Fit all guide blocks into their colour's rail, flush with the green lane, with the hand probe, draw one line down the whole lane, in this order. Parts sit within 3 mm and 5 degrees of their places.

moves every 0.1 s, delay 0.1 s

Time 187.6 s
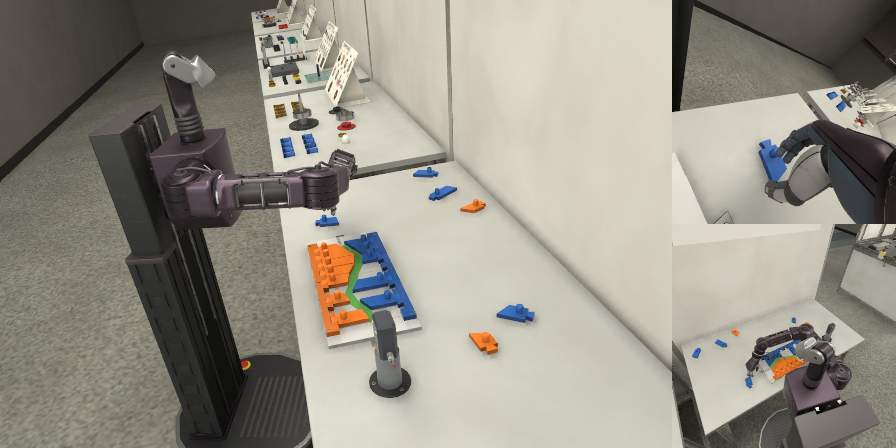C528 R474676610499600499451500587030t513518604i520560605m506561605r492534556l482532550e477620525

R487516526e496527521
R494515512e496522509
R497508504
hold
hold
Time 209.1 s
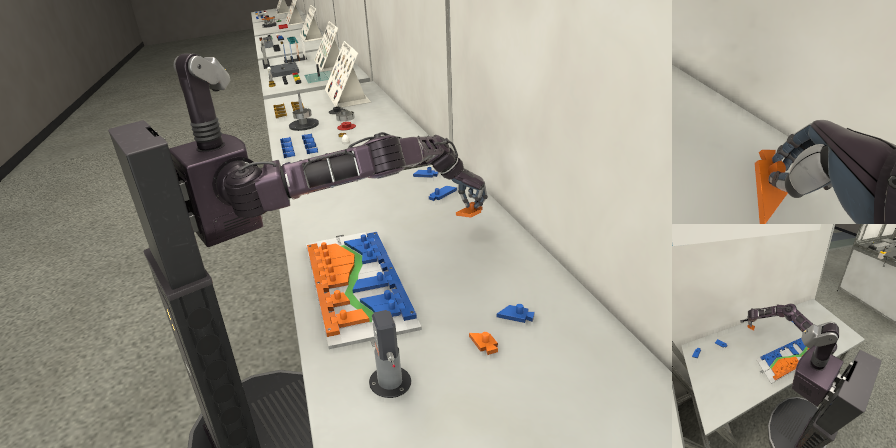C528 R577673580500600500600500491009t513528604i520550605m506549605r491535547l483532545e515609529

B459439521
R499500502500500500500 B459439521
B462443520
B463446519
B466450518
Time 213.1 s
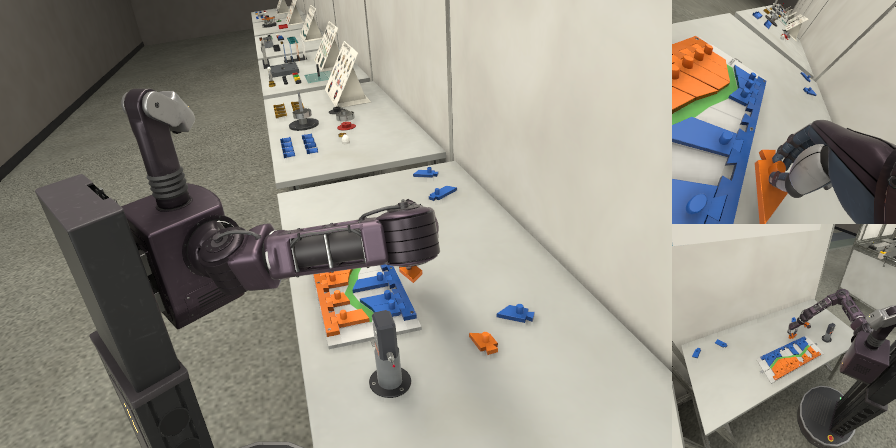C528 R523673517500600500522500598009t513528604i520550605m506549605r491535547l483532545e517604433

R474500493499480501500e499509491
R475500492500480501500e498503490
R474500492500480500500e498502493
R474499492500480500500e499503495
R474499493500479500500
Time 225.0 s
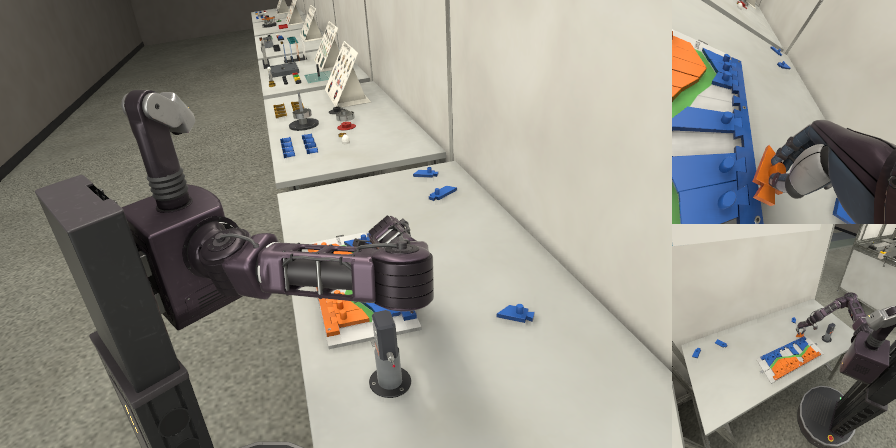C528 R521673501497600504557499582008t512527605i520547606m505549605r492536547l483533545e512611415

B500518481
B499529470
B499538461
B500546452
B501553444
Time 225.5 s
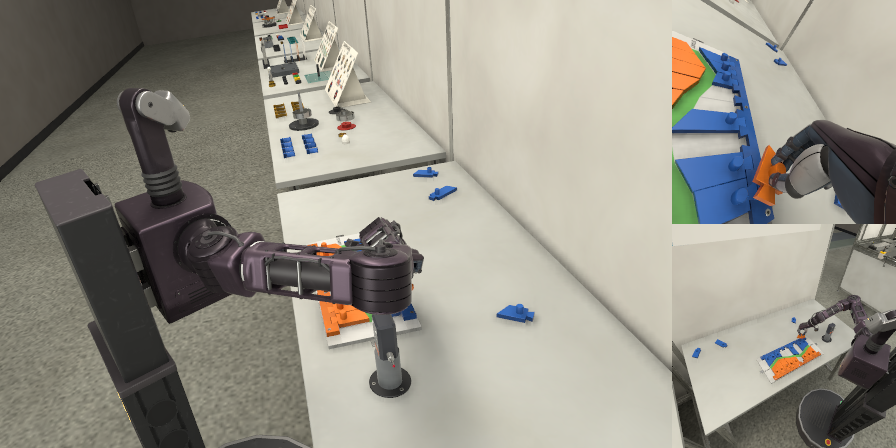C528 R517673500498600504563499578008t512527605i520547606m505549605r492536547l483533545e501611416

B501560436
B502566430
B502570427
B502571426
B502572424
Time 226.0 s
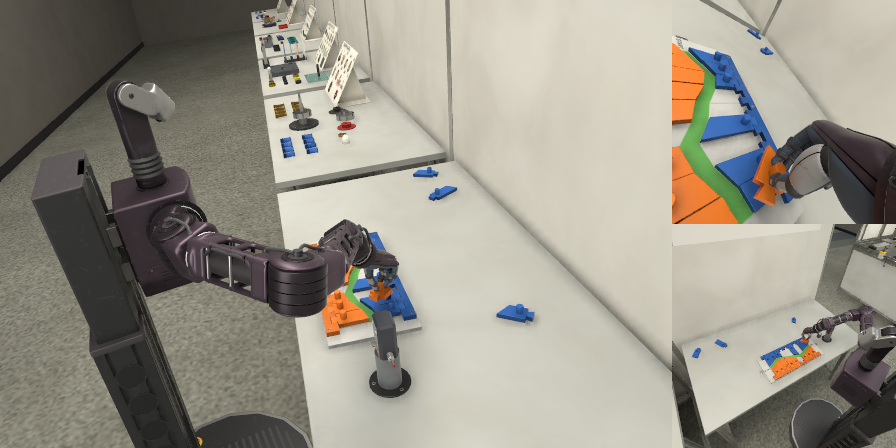C528 R504672499499600504579498561008t512527605i520547606m505549605r492536547l483533545e469611420

B503573422
B502571424
B502569428
B501564433
B501558439
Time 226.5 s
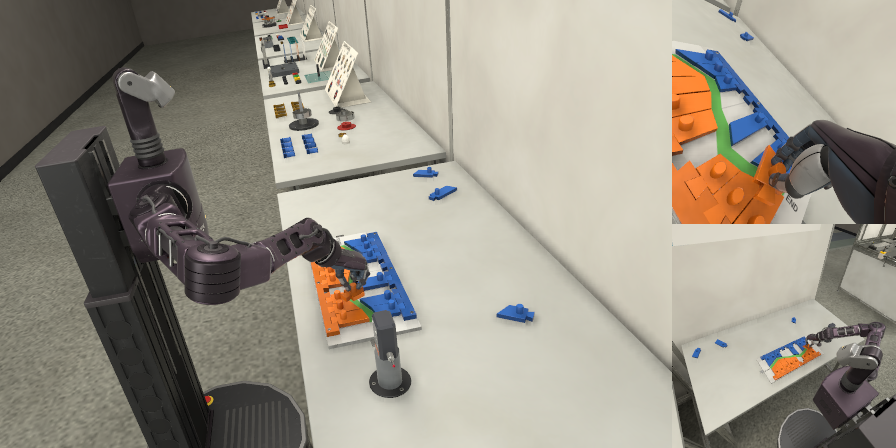C528 R488673502500600504593499538008t512527605i520547606m505549605r492536547l483533545e433611435

B501551446
B500544454
B500535463
B500525473
B500516483
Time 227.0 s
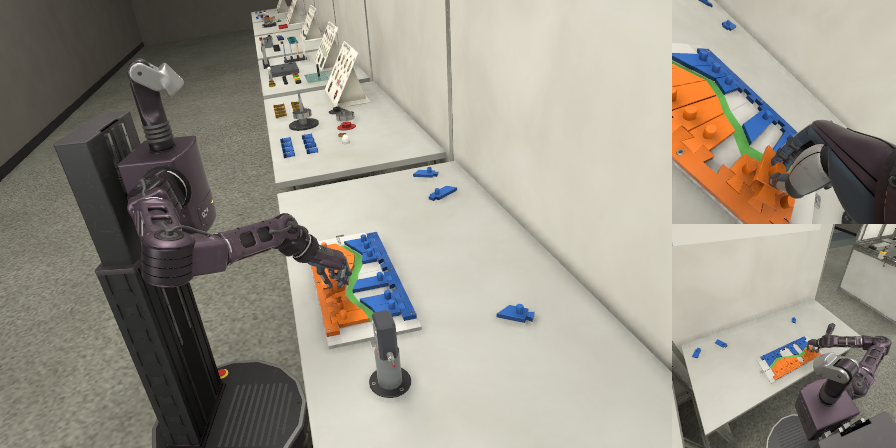C528 R479673506501600504598499520008t512527605i520547606m505549605r492536547l483533545e412611450

hold
hold
hold
hold
hold
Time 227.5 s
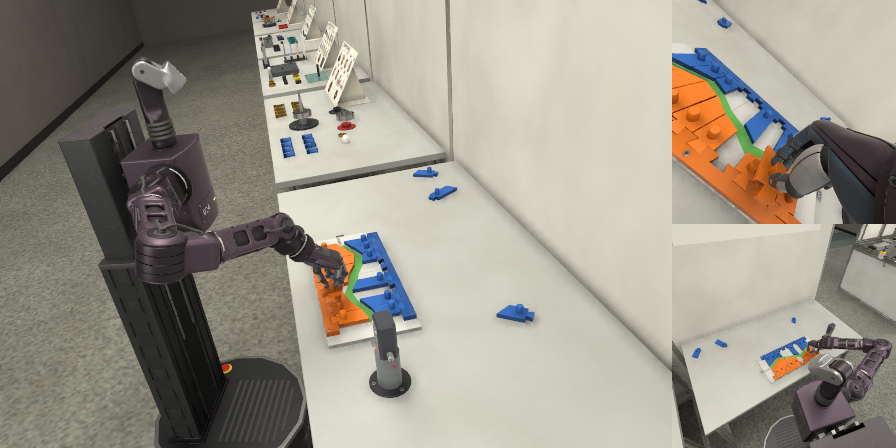C528 R477673507501600504598499517008t512527605i520547606m505549605r492536547l483533545e409611453

hold
hold
hold
R500499513500504500500
R501500526500508500500
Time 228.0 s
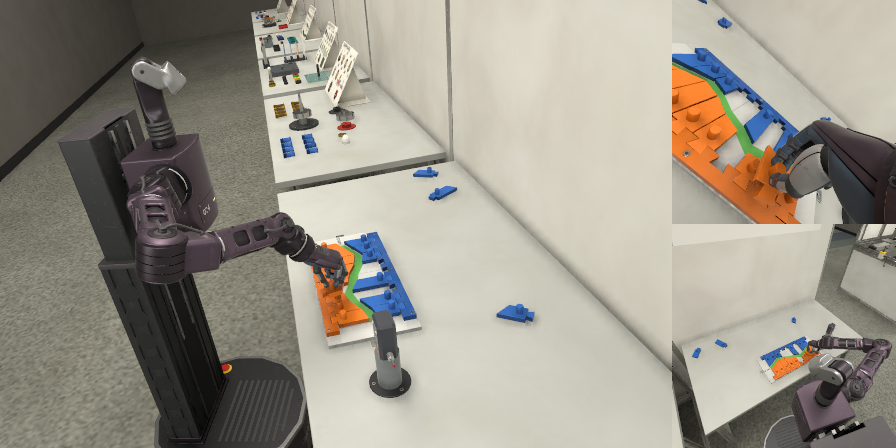C528 R477673507501600504599499517008t512527605i520547606m505549605r492536547l483533545e409611453

R502503537501512499500
R501507539501513499500
R500513528501509500500
R500517512
R499513502500501500500
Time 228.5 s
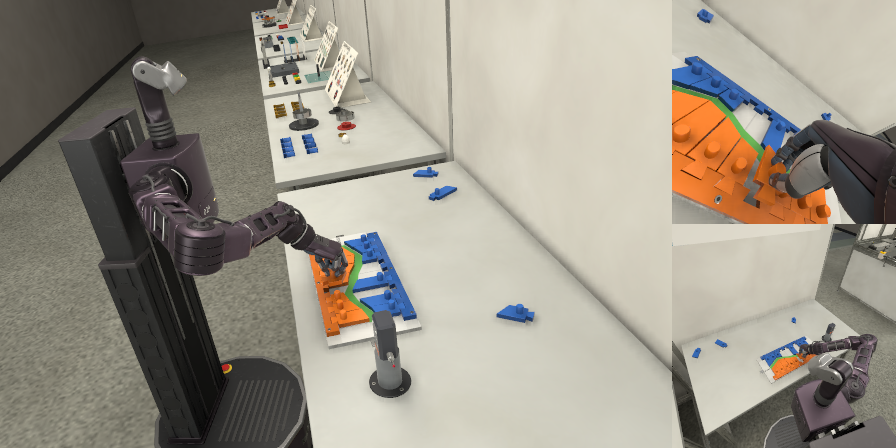C528 R478677522502600505600498500008t512527605i520547606m505549605r492536547l483533545e424613460

hold
hold
hold
R500503502
R500506501e501500500
R500507501
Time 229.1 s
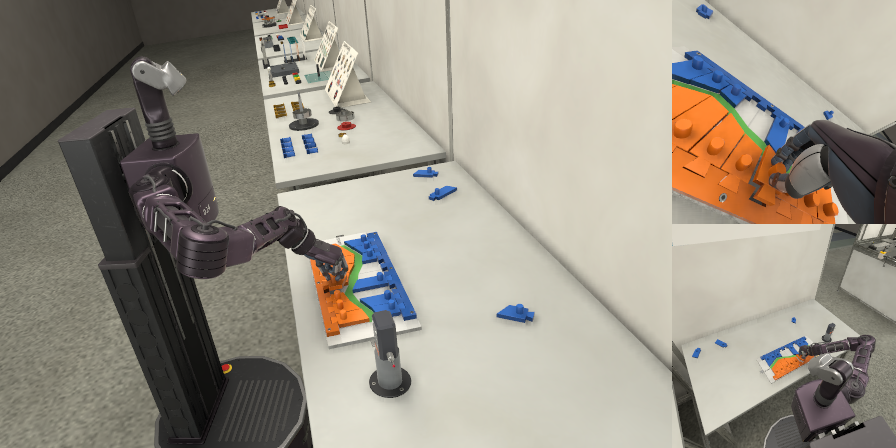C528 R478679522502600505600498499008t512527605i520547606m505549605r492536547l483533545e425616461

R500505501
R499505501
R499505501
R500506501
R500507501
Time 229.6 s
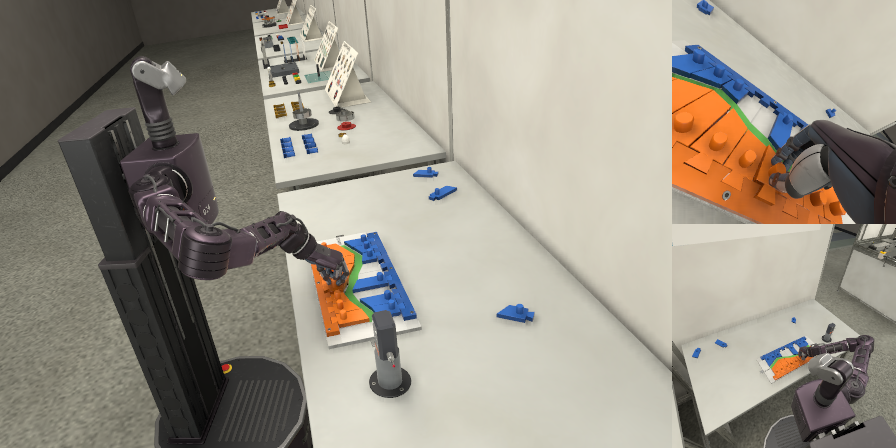C528 R478682522502600505600498499008t512527605i520547606m505549605r492536547l483533545e426617461

R500505501
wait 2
Rt501507498i499496499m500497499l500500501
Rt500499500i500499500m500499500l500500501
Rt500498500i500502500m500502500l500500499
Rt500496500i500505500m500504500l500500499
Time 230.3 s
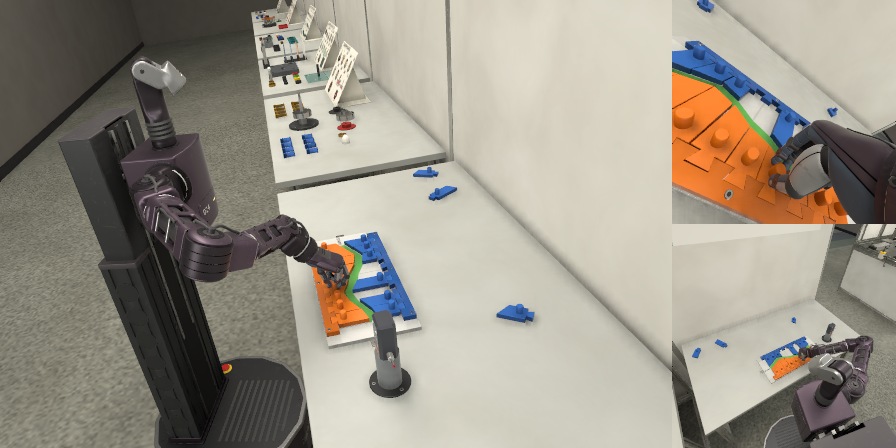C528 R478684522502600505600498499010t512525605i521547607m505549605r492536547l483533545e426618462

Rt500491500i501516500m500511500r500500501l500500501
Rt501491500i499515499m500510500r500497503
Rt501496500i499508499r500498505l500500503
Ri499501499l500500503
Rl500500502
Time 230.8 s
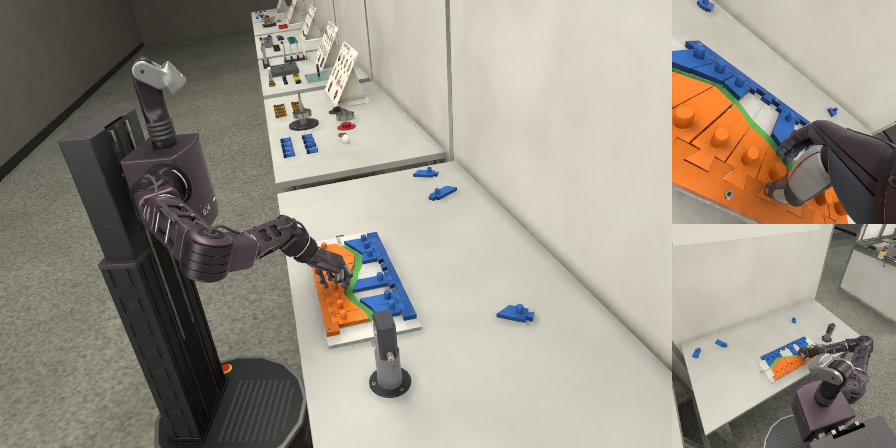C528 R478684522502600505600498499032t513517605i520562606m505561605r492533551l482532547e426618462

Ri500499500r500500502l500500501
Rl500500501
Rr500500502
R499494501l500500501
R499485501r500500502
R500479501
R500479501
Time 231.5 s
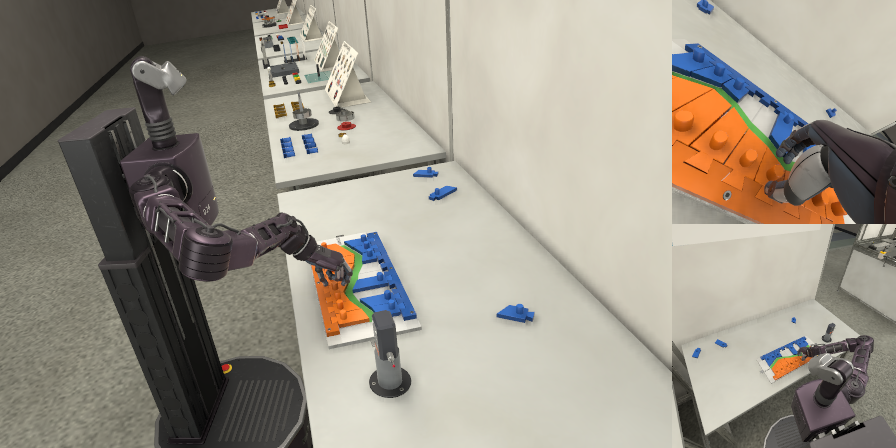C528 R478682522502600505600498499031t513517605i520561606m505561605r492533554l482532549e425617461

R500485501l501500501
R500492501
R499498501
hold
hold
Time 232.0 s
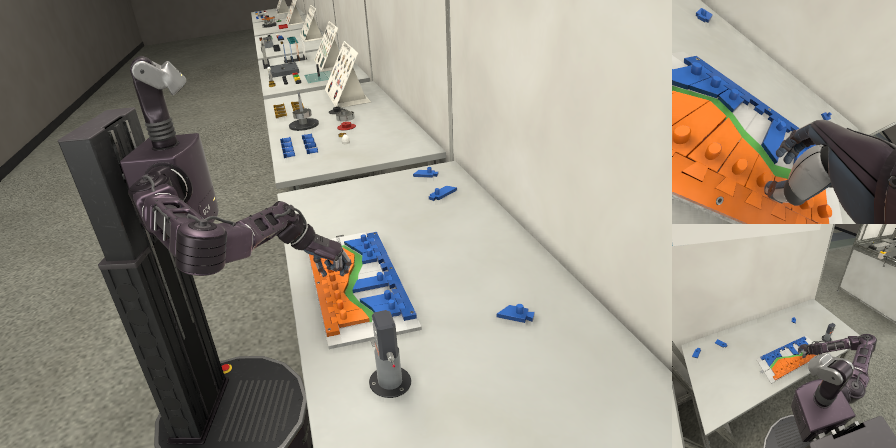C528 R478676522502600505600498499031t513517605i520561606m505561605r492533555l483532550e425614461

hold
B503501506
B508502516
B514504528
B520506540
B526508551
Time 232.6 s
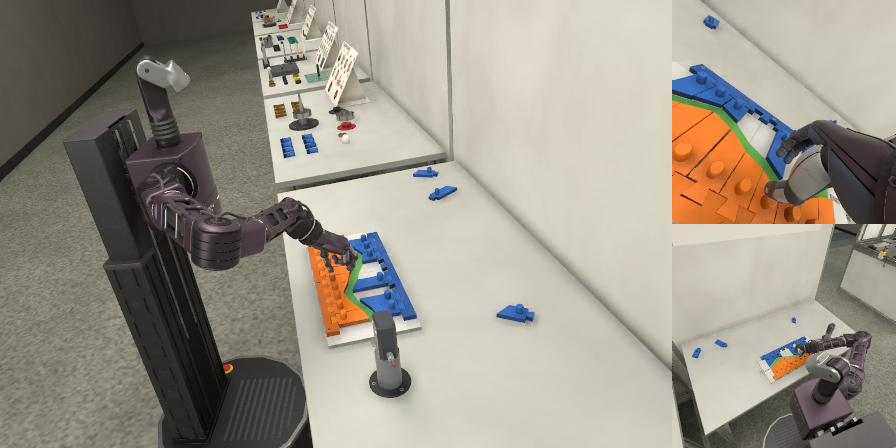C528 R484676529502600506600498505031t513517605i520561606m505561605r492533555l483532550e432614464

B530510560
B534512567
B536513573
B538513578
B540514582
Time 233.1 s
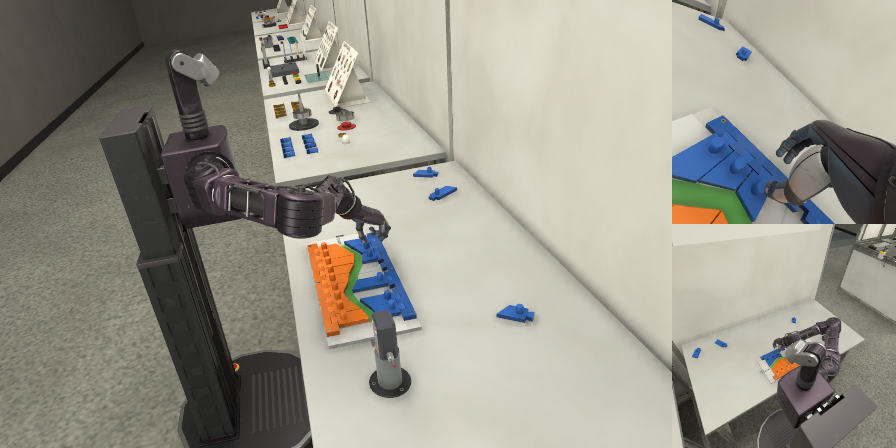C528 R507676561500600506596498528031t513517605i520561606m505561605r492533555l483532550e469614484

B541514583
B541515582
B539514580
B537513576
B534512569
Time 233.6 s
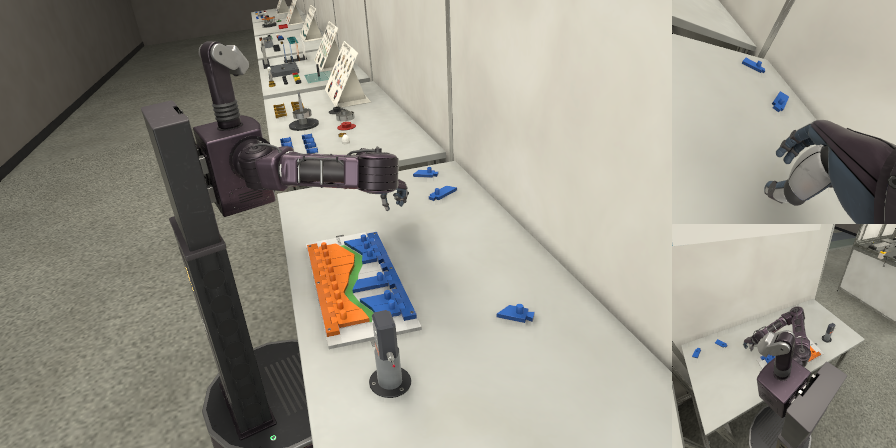C528 R524676602499600506585498552031t513517605i520561606m505561605r492533555l483532550e511614522

B531510561
B526508551
B521506542
B515505531
B509503518
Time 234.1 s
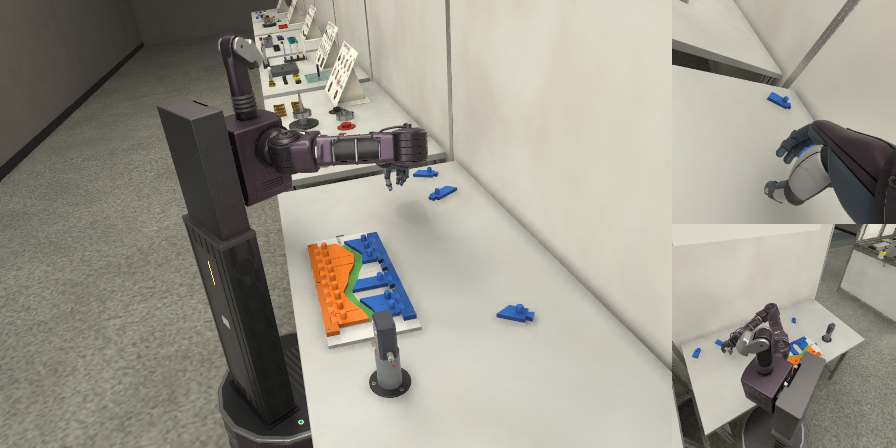C528 R529676637498600505573498569031t513517605i520561606m505561605r492533555l483532550e532614556

hold
hold
hold
hold
hold
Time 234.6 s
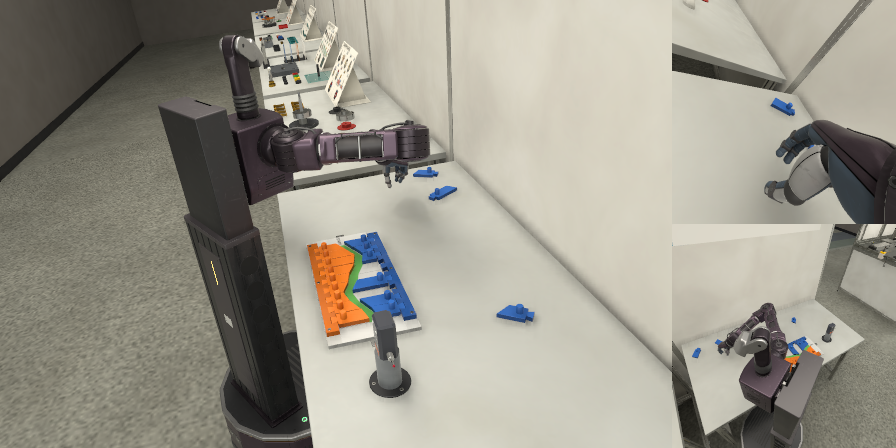C528 R528676642498600505571498571031t513517605i520561606m505561605r492533555l483532550e535614561

R509500513
R519499525499499499500
R529499537
R533499542499498499500e504494535
R536500545499498499500
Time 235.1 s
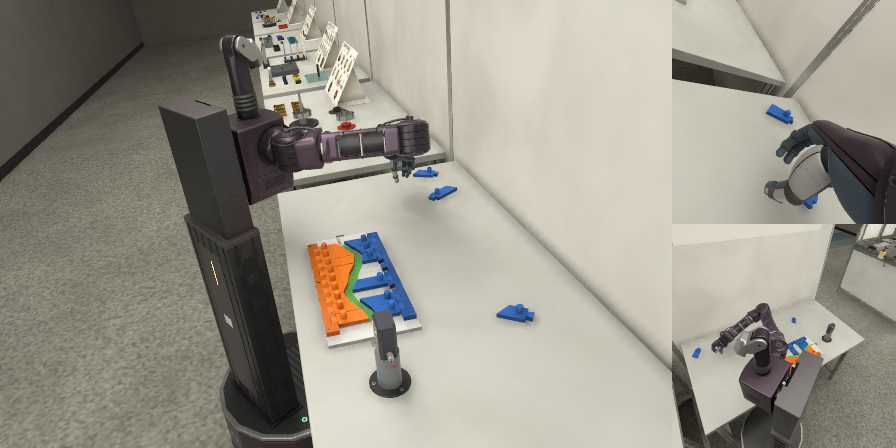C528 R535676651498600504570499572031t513517605i520561606m505561605r492533555l483532550e536613569

R536499545498498499500
R536500545
R535500545499499499500
R535502544499498498500
R532505541e489509547
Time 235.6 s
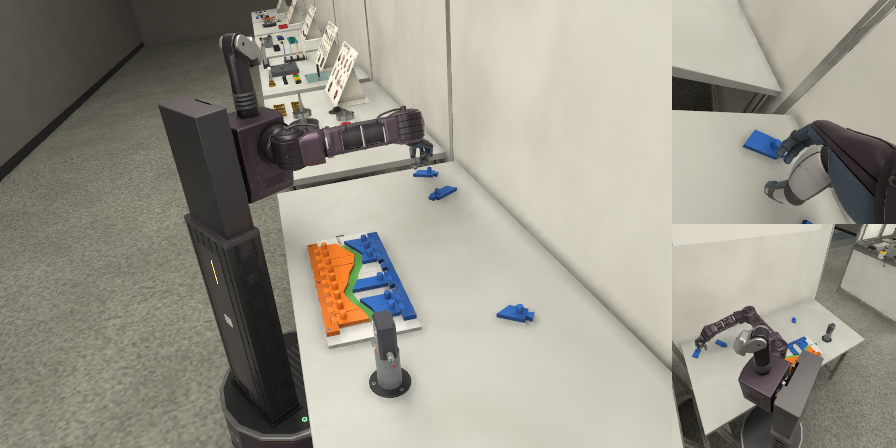C528 R555676676498600501567501574031t513517605i520561606m505561605r492533555l483532550e535613591

R523513529500499498500
R513516517
R505512507
R501505502500500499500
hold
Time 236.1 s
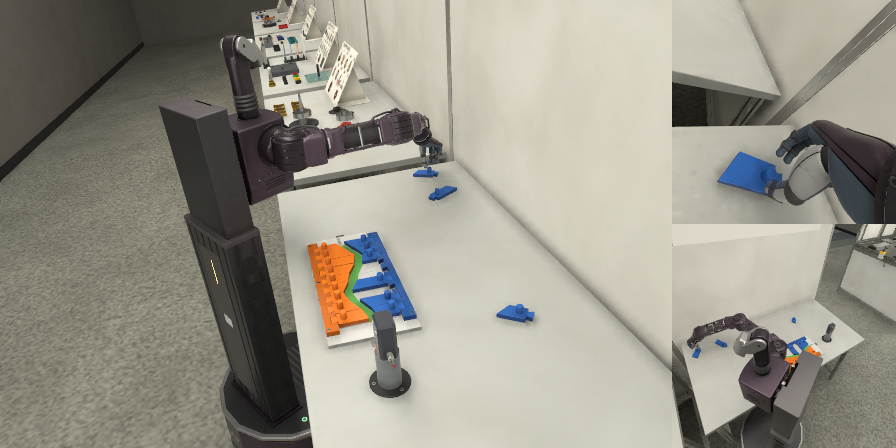C528 R564682687500600500566500575031t513517605i520561606m505561605r492533555l483532550e531619607

hold
hold
R499504499t500506500i500494500m500495500
R499509499
R499512499t500506500i500494500m500495500
R499511500t500505500i500494500m500495500
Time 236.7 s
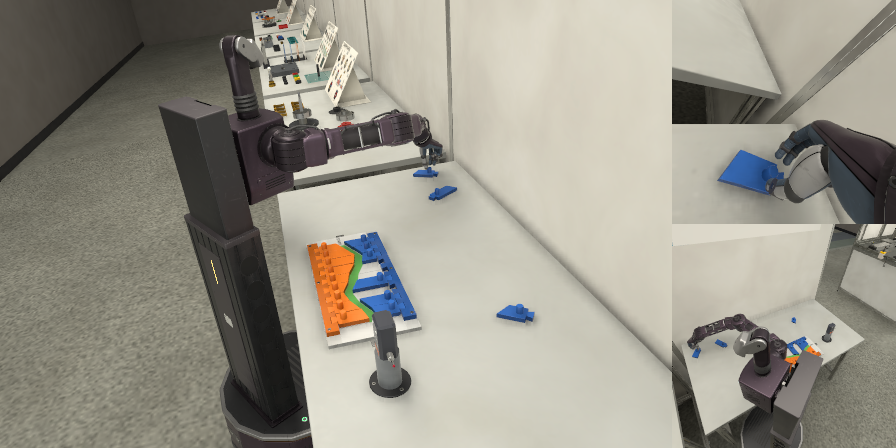C528 R564684687500600500566500575023t513522605i520556606m505557605r492533555l483532550e530620607

R499506501t500505500i500494500m500495500
Rt500505500i500494500m500495500
Rt500502500i500494500m500495500
Rt500500499i500499499m500495500
R499500500m500495500
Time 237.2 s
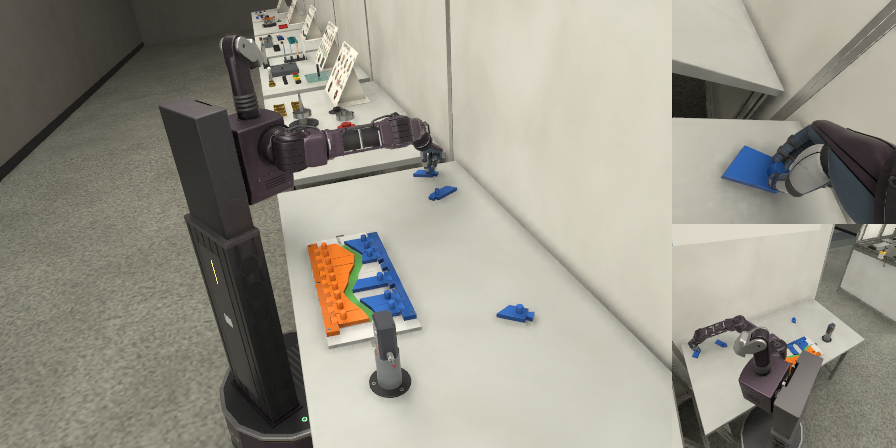C528 R564687687500600500566500575011t513526605i520550606m505551605r492533555l483532550e530622608

Rt500504499i499497499m500500499
Rt501510498i499493499m500499499r499500499l500501499
Rt501514497i499492498m500497498r500500497l500500498
Rm500496498
R499498500r500500497l501500498
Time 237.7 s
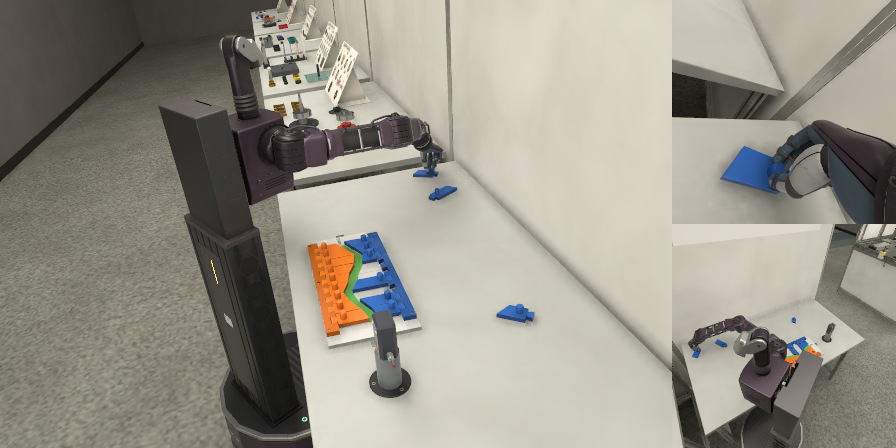C528 R564687687500600500566500575009t513526605i520549606m505548605r492533555l482533550e530622608

R499492500m500496498l501500498
R499483500i498492497r500500498
R499474500t502512496m500495498r500500498l500500498
R498470500r500500498l500500498
R498473500t502513496r500500498l500500498e502483497
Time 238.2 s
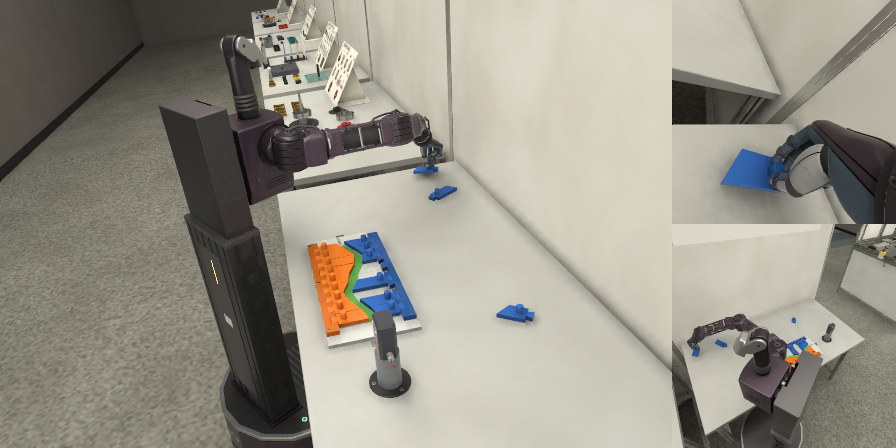C528 R564683687500600500566500575008t512527605i521548606m505548605r492533551l483533547e531619606

R498479500r500501498
R499488500l500501499
Rt503514496l500501499
Ri498492497r499501499
Rl500501499
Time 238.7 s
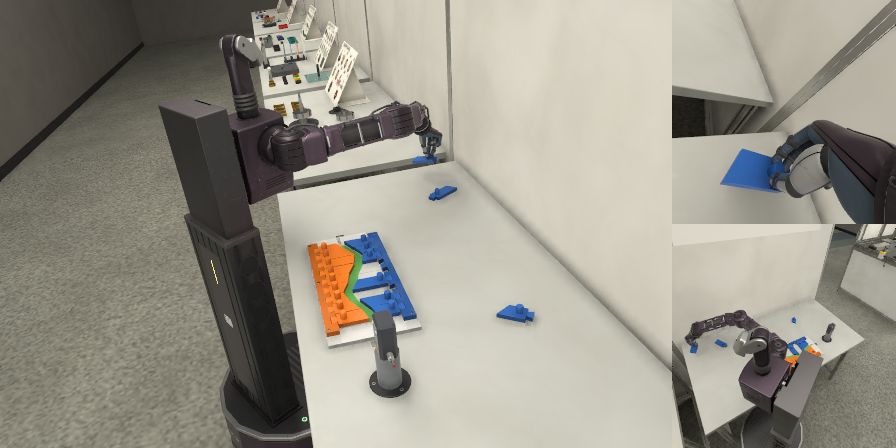C528 R564673687500600500566500575008t512527605i521548606m505548605r492534548l482533544e531614605

Ri497491497m499494497
Ri498492497l501499501
Rl501499501
Rm500495498l501499501
Rm500496498l501499501
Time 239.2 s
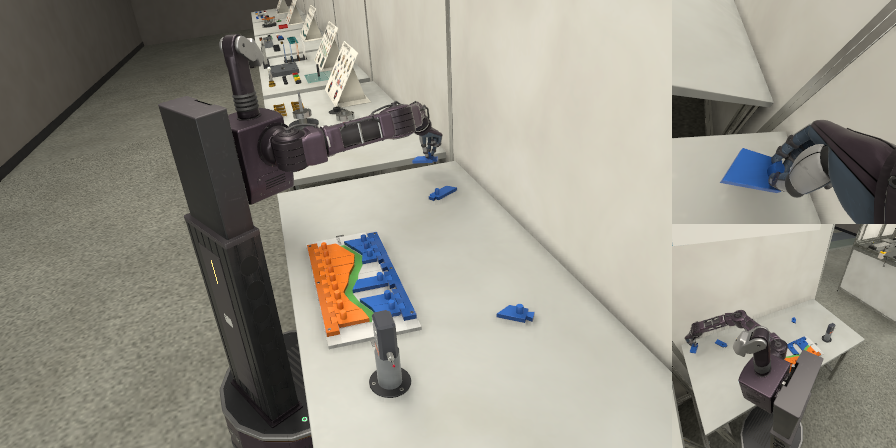C528 R564673687500600500566500575008t513528605i521549606m505547605r491535548l482533544e531614605

hold
Ri498493498r500501499l501499501
hold
hold
hold
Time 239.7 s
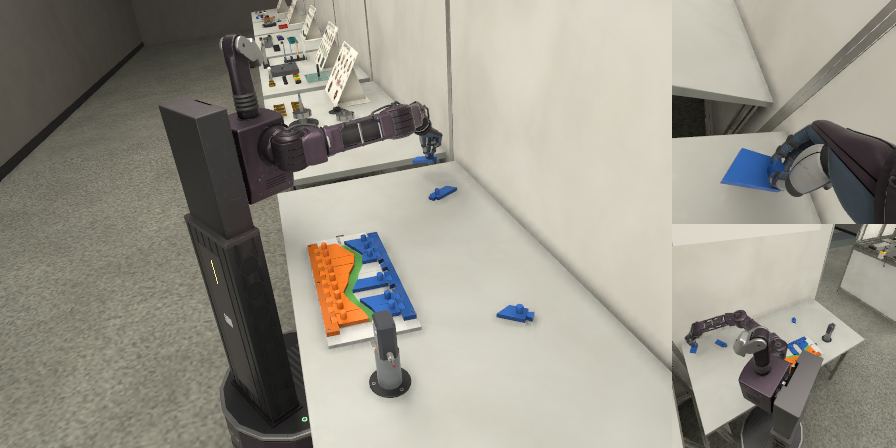C528 R564673687500600500566500575007t513528605i522549606m505547605r491535548l483532545e531614605

hold
B500500497
B499501487
B497503472
B495504456
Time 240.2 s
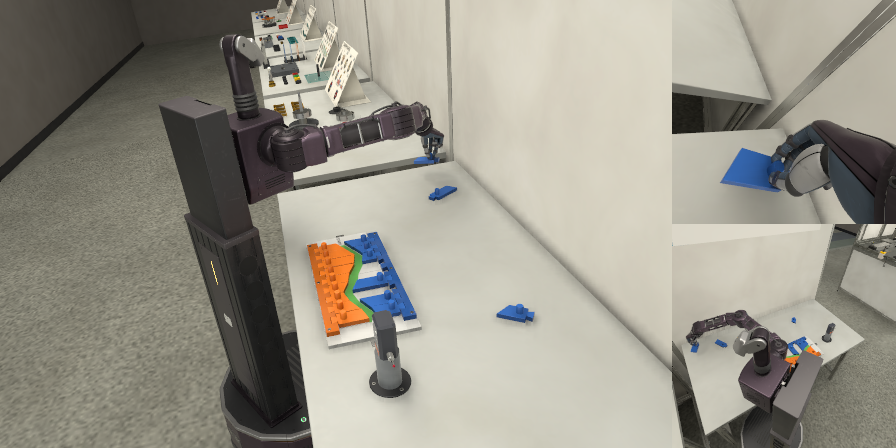C528 R566673684500600500568500573007t513529605i522550606m505547605r491536547l483532545e531614604

B493505444
B492506434
B492507428
B492507424
B492507424
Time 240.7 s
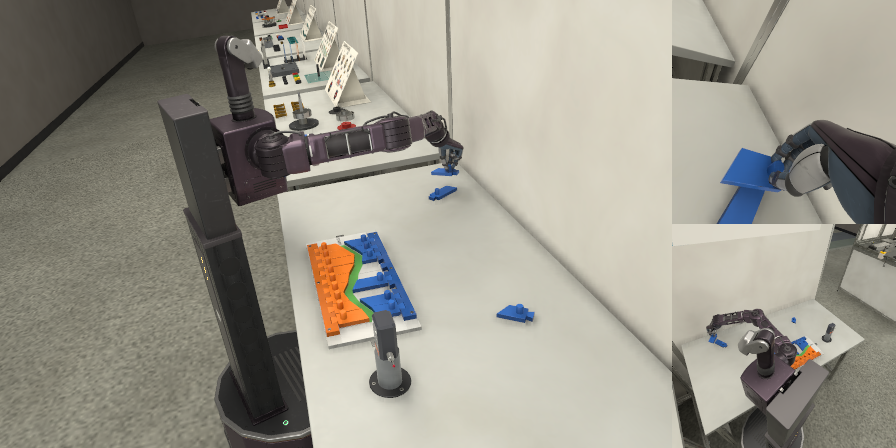C528 R576673650500600500582500557007t513529605i522550606m505547605r491536547l483532545e526614581

B492506426
B493506434
B494505443
B495504455
B497502470
